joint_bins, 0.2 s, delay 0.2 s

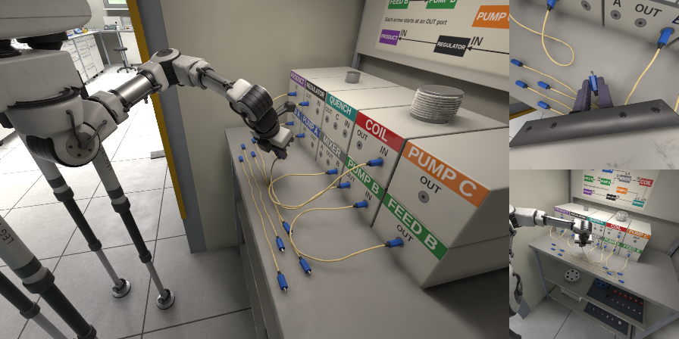R joints -81 106 90 115 -73 -88 -98, 700 276 82, 24 47 -85, 89 -46 -1, 14. Torso joints 625. Base. Camera 787 -355 454, -22 80 -56, 97 26 0

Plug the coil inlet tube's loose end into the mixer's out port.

125 120 127 120 128 151 174 1 128 128 128 128
